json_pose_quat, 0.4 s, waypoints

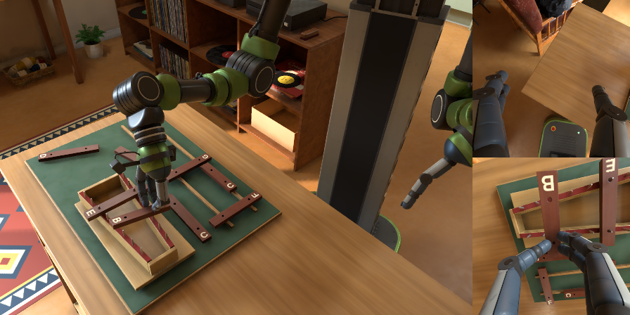R 657 -280 127, 17 -3 -99, -42 -91 -4, 8, tips 0 -9 144, 12 17 147, -12 17 147. L 492 260 236, 58 6 -81, 10 -100 0, 126, tips 0 75 145, 12 -74 147, -12 -74 147. Base. Camera 1075 168 752, -66 -38 -65, -50 86 0
{"right": {"position": [0.657, -0.280, 0.127], "rotation": [0.003, -0.973, 0.214, -0.085], "gripper": 0.008, "thumb": [0.000, -0.009, 0.144], "index": [0.012, 0.017, 0.147], "middle": [-0.012, 0.017, 0.147]}, "left": {"position": [0.492, 0.260, 0.236], "rotation": [0.015, -0.950, -0.047, -0.309], "gripper": 0.126, "thumb": [0.000, 0.075, 0.145], "index": [0.012, -0.074, 0.147], "middle": [-0.012, -0.074, 0.147]}, "base": [0.000, 0.000, 0.000]}

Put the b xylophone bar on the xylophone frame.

{"right": {"position": [0.671, -0.265, 0.115], "rotation": [-0.018, -0.985, 0.171, 0.000], "gripper": 0.000, "thumb": [0.000, 0.020, 0.126], "index": [0.012, -0.009, 0.135], "middle": [-0.012, -0.009, 0.135]}, "left": {"position": [0.491, 0.261, 0.237]}}
